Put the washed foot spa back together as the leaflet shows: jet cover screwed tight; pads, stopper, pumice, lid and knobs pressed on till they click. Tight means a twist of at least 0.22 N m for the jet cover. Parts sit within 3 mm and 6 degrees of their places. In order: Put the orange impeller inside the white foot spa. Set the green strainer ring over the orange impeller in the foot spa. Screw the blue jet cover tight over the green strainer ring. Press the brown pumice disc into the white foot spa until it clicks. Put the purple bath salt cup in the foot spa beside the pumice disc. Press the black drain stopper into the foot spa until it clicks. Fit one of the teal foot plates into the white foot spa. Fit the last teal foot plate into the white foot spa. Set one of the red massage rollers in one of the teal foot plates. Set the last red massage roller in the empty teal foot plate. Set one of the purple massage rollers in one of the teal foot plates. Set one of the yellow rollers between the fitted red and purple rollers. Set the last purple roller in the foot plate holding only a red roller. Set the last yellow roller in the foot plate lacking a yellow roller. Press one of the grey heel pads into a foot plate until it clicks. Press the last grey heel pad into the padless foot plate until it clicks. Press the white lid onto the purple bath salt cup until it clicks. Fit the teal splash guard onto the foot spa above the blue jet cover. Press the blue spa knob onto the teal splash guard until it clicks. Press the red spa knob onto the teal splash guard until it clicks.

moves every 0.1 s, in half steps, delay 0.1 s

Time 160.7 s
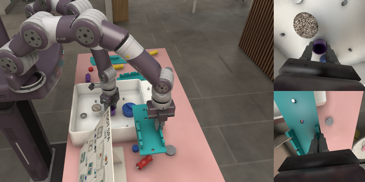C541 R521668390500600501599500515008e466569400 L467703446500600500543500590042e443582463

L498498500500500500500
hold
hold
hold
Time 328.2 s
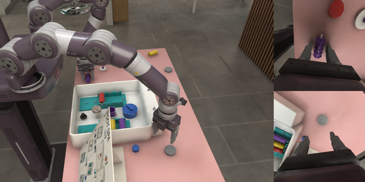C541 R528682391500600500580500440070e472585400 L423711521500600500598500519046e451592533

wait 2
L498498500500500500496
hold
L498498500500500500496
hold
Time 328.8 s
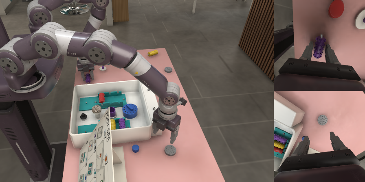C541 R528682391500600500580500440070e472585400 L423711521500600500598500519038e451591532

L498500500500500500496
hold
L498498502500500500496
hold
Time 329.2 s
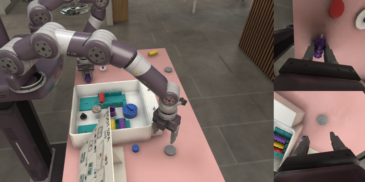C541 R528682391500600500580500440070e472585400 L423711521500600500598500519031e451591533

L498500500500500500496
hold
L498498500500500500496
hold
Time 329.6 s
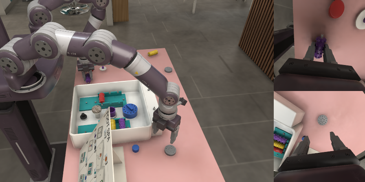C541 R528682391500600500580500440070e472585400 L423711521500600500598500519030e451592533

L500498500500500500505
hold
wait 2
L498490500
L498478500
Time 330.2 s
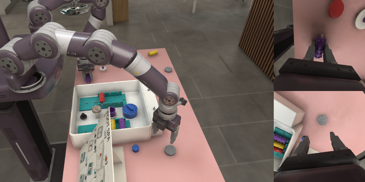C541 R528682391500600500580500440070e472585400 L423711521500600500598500519030e451590532

L502460498
L508446496
L514436488
L520432480
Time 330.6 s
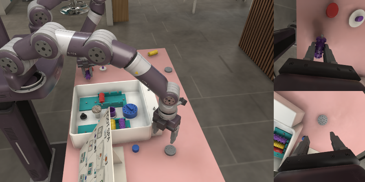C541 R528682391500600500580500440070e472585400 L425701521500600500598500519030e450577528

L531434471500502500500
L541438463
L547444455498502500500
L547452451
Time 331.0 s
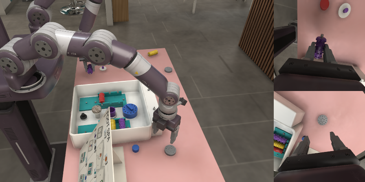C541 R528682391500600500580500440070e472585400 L433687514500600501598500518030e446560513

L549462447498502500500
L553472443
L555484441
L559494439
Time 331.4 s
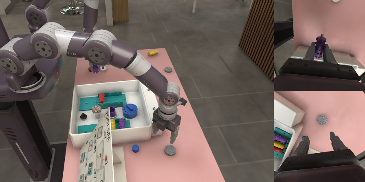C541 R528682391500600500580500440070e472585400 L443680503500600501598500518030e443553503

L559498439498502498500
L559496441
L559496439500502500500
L559498435
